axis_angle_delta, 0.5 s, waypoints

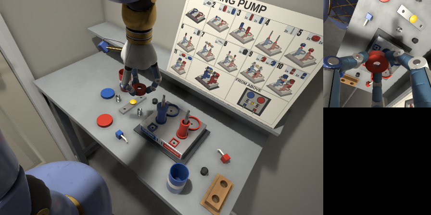R 434 25 227, 0 1 -100, 100 -9 0, 33, tips 0 -24 145, 20 11 146, -22 13 146. Base. Camera 105 -231 589, 61 32 -73, 54 -84 8

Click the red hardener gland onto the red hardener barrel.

position: 3.3 -8.9 -0.1; rotation: -0.16 -0.05 -0.99 2.8; gripper: 1.8; thumb: 0.0 2.6 -1.5; index: -3.5 -1.9 -2.5; middle: 3.4 -2.0 -2.4
